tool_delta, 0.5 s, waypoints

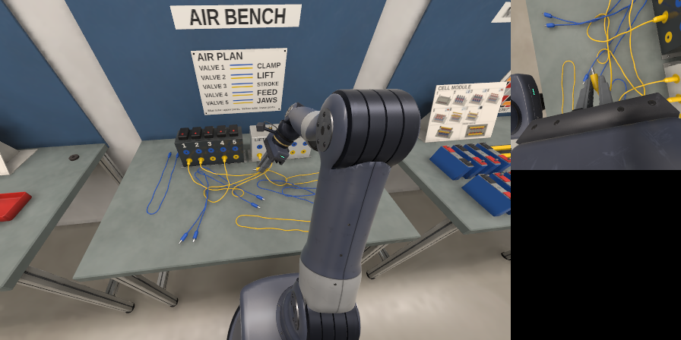R 23 487 481, -49 86 -10, -19 1 98, 13. Base. Camera 657, 0 72 69, 100 0 0

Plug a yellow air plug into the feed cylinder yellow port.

R426568462454500579488
